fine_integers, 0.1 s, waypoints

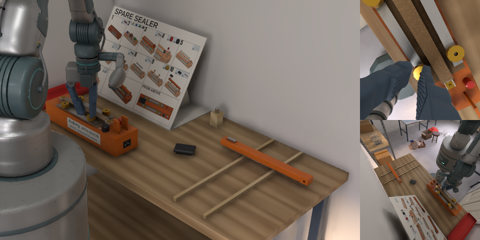R 383 277 97, 0 -1 -100, 77 -64 1, 14. Base. Camera -418 -1043 895, 58 67 -47, 77 -64 4
38302,27660,9710,28411,13229,-3,1382,0,0,0

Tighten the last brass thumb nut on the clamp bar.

38353,27767,9379,28393,13446,-7,1382,-5,18,9
